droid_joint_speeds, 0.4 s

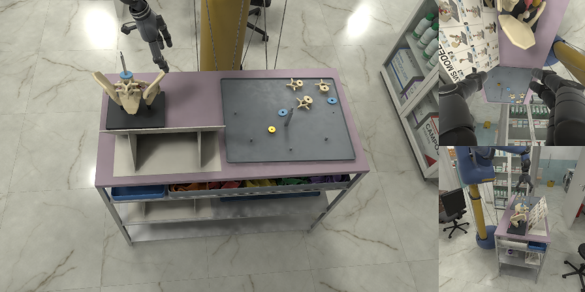R joints 68 128 -79 125 -66 21 -50, 262 -710 1239, 19 25 -95, -79 61 1, 86, tips 0 -61 177, 15 47 178, -15 48 178. Torso joints 946. Base. Camera 1012 -1221 2159, -34 38 -86, 67 74 6

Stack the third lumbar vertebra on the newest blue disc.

[-0.02, -0.36, 0.00, 0.29, 0.04, -0.42, 0.39, 0.61, 0.000, 0.033, 0.000, 0.000, -0.018, 0.000, 0.000, -0.018, 0.000, -0.002, 0.000, 0.000, 0.000]
